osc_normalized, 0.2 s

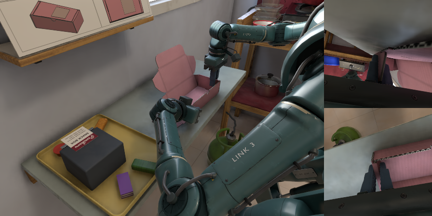R 432 -114 43, 0 0 -100, -4 100 0, 10. L 398 70 22, 4 -89 -46, 100 4 1, 2. Base. Camera 68 621 475, 54 -61 -58, -76 -65 -2

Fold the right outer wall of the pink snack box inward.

[0.000, 0.000, 0.000, 0.000, 0.000, 0.000, 0.84, 0.007, 0.009, 0.013, -0.005, -0.001, -0.005, 0.68, 0.000, 0.000, 0.000]
